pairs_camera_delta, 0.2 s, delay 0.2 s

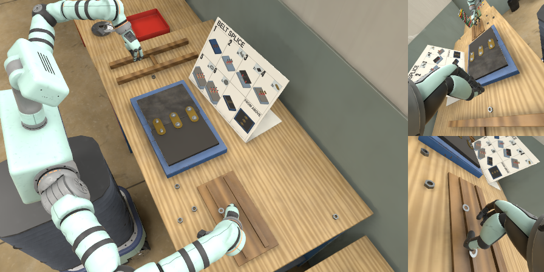R 83 282 1025, 2 53 85, 28 -82 51, 20, tips 14 17 91, 14 62 91, 5 37 62. L -278 -314 1269, -2 55 83, -78 -53 34, 0, tips 11 -40 102, 18 -37 104, 3 -41 105. Base. Camera 1887, 0 -55 -83

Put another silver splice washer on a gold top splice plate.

R: position x=-7 y=-14 z=+10 rotation rx=+0.6 ry=+9.5 rz=+13.8 grip=+1 thumb thumb_x=+0 thumb_y=+0 thumb_z=+0 index index_x=-1 index_y=+1 index_z=+0 middle middle_x=-1 middle_y=+0 middle_z=+0 | L: position x=+0 y=+0 z=+0 thumb thumb_x=+4 thumb_y=-7 thumb_z=-3 index index_x=-1 index_y=+4 index_z=-2 middle middle_x=+1 middle_y=+4 middle_z=-2
